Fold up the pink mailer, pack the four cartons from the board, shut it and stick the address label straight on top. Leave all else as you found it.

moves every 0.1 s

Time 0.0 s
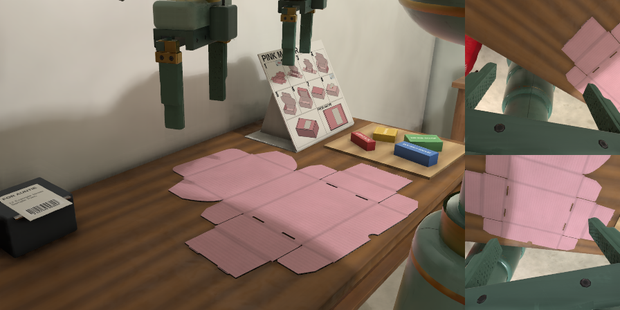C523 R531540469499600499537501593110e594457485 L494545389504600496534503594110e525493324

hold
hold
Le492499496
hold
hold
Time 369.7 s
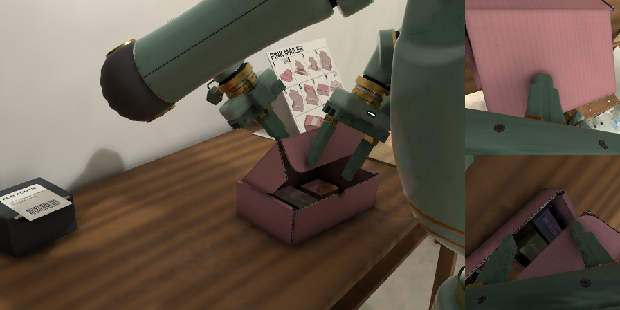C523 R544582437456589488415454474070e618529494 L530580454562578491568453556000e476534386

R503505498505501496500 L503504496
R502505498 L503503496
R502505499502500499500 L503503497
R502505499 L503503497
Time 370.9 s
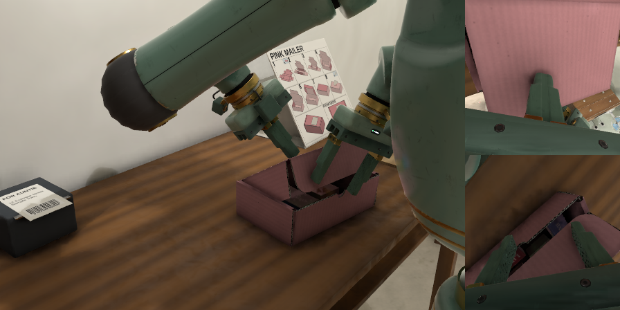C523 R546589434459591493413459472070e616532491 L533584451562578491568453556000e476536383

R501506499 L502503497
R501506500 L502503497
R501505500 L502503497
hold
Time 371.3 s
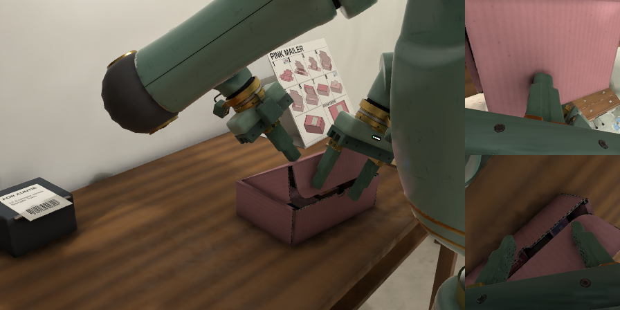C523 R546591434459591493413459472070e617533490 L533585450562578491568453556000e477536382

hold
hold
R501502500 L502501498
R501504500 L502502497
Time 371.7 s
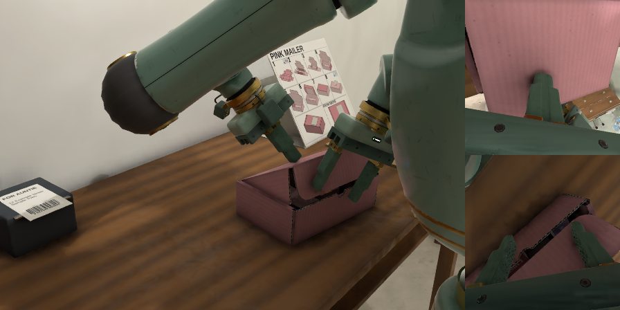C523 R546592434459591493413459472070e617533490 L534585449562578491568453556000e477536382

R501506499 L503503496
R501506499 L503504495
R501505500 L504504495
R501504500 L504504495
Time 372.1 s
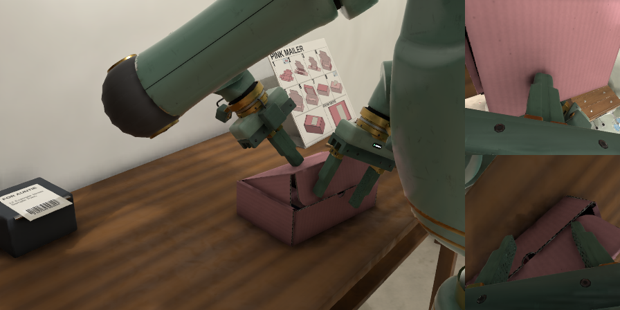C523 R547595433459591493413459472070e617535489 L535586448562578491568453556000e477537381

R501504500 L504504494
R501503500 L503505494
R500502500 L503504494
hold
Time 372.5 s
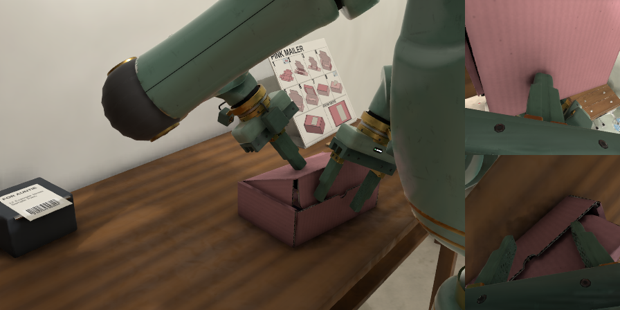C523 R547596433460591493413459472070e618536489 L535588447562578491568452556000e477538380

L501502497
hold
hold
R512496507
R524494513
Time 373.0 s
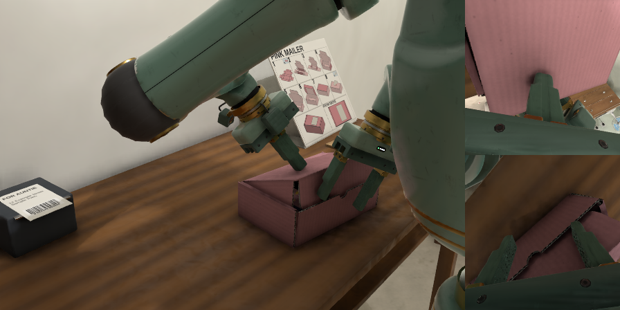C523 R550595434460591493413459471070e619536490 L536588447562578491568452556000e477538380

R530494518 L501502498499500501500
R530494518 L500501499
R527493518 L500501499
R526491519
